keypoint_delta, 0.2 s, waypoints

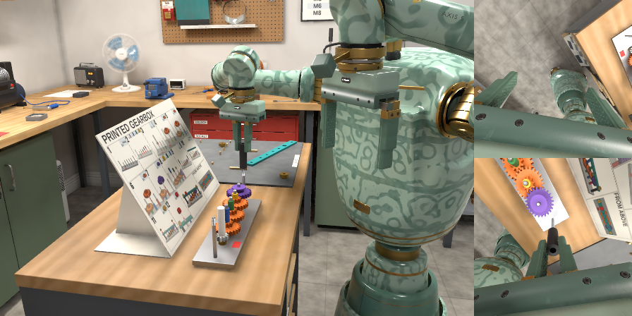R 7 320 1069, 0 100 0, -87 0 50, 18. L 173 195 622, 0 100 0, -47 0 88, 110. Base. Camera 490, -1 31 95, 100 3 0

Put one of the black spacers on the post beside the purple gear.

R500525500485500509515500491 L501500500 B500500500
